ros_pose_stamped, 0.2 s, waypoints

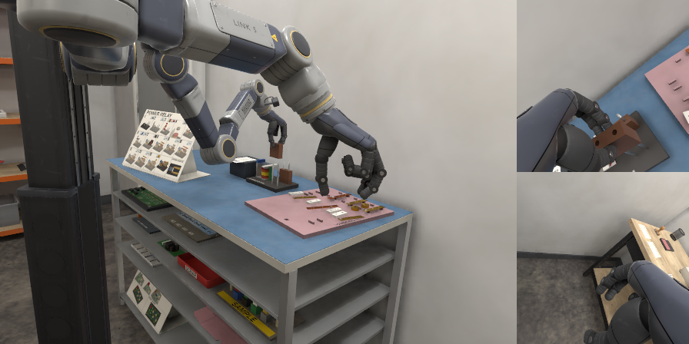R 493 -241 257, 1 0 -100, 100 0 1, 49, tips 15 14 125, 24 79 126, 6 78 125, -10 40 66, -21 40 60. L 417 568 187, 0 0 -100, -80 -61 0, 15, tips 16 -31 124, 24 -61 125, 7 -61 125, -10 -42 56, -22 -42 51. Base. Camera 344 -817 428, 1 97 -25, 100 0 4
right_pose: {position: {x: 0.4926, y: -0.2407, z: 0.2568}, orientation: {x: 0.707, y: 0.707, z: 0.001, w: 0.003}}
right_gripper: {position: 0.0491}
right_thumb: {thumb_x: 0.0150, thumb_y: 0.0144, thumb_z: 0.1245}
right_index: {index_x: 0.0239, index_y: 0.0787, index_z: 0.1256}
right_middle: {middle_x: 0.0059, middle_y: 0.0784, middle_z: 0.1254}
right_ring: {ring_x: -0.0102, ring_y: 0.0398, ring_z: 0.0665}
right_little: {little_x: -0.0213, little_y: 0.0396, little_z: 0.0597}
left_pose: {position: {x: 0.4170, y: 0.5675, z: 0.1871}, orientation: {x: 0.896, y: -0.444, z: 0.000, w: 0.000}}
left_gripper: {position: 0.0149}
left_thumb: {thumb_x: 0.0156, thumb_y: -0.0308, thumb_z: 0.1240}
left_index: {index_x: 0.0241, index_y: -0.0606, index_z: 0.1253}
left_middle: {middle_x: 0.0070, middle_y: -0.0609, middle_z: 0.1253}
left_ring: {ring_x: -0.0104, ring_y: -0.0424, ring_z: 0.0557}
left_little: {little_x: -0.0220, little_y: -0.0421, little_z: 0.0505}
base: {forward: 0.0000, left: 0.0000, turn_left: 0.000}

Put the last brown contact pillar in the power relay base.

right_pose: {position: {x: 0.4927, y: -0.2406, z: 0.2568}, orientation: {x: 0.707, y: 0.707, z: 0.000, w: 0.003}}
right_gripper: {position: 0.0492}
right_thumb: {thumb_x: 0.0151, thumb_y: 0.0142, thumb_z: 0.1245}
right_middle: {middle_x: 0.0058, middle_y: 0.0775, middle_z: 0.1254}
right_ring: {ring_x: -0.0103, ring_y: 0.0399, ring_z: 0.0664}
right_little: {little_x: -0.0217, little_y: 0.0396, little_z: 0.0591}
left_pose: {position: {x: 0.4162, y: 0.5776, z: 0.1734}, orientation: {x: 0.905, y: -0.425, z: 0.000, w: -0.004}}
left_gripper: {position: 0.0002}
left_thumb: {thumb_x: 0.0173, thumb_y: -0.0478, thumb_z: 0.1189}
left_index: {index_x: 0.0225, index_y: -0.0520, index_z: 0.1225}
left_middle: {middle_x: 0.0063, middle_y: -0.0523, middle_z: 0.1219}
left_ring: {ring_x: -0.0106, ring_y: -0.0426, ring_z: 0.0555}
left_little: {little_x: -0.0216, little_y: -0.0421, little_z: 0.0504}
base: {forward: 0.0000, left: 0.0001, turn_left: 0.000}
